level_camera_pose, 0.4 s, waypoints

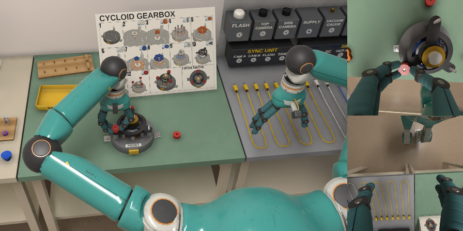R 332 875 815, 0 100 0, -99 0 -13, 126, tips 0 -75 146, 12 74 147, -12 74 147. L -144 991 895, -3 100 -1, 99 4 12, 16, tips 0 17 145, 12 -16 146, -12 -15 146. Base. Camera 1081, 3 72 69, 100 -4 0
R583719454500600500401500487126t500500500i500500500m500500500 L464748474497600499599504512016t500500500i500500500m500500500 B500500500

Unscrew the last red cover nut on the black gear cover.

L464748474498600497548504587001t500485494i500512496m500511496
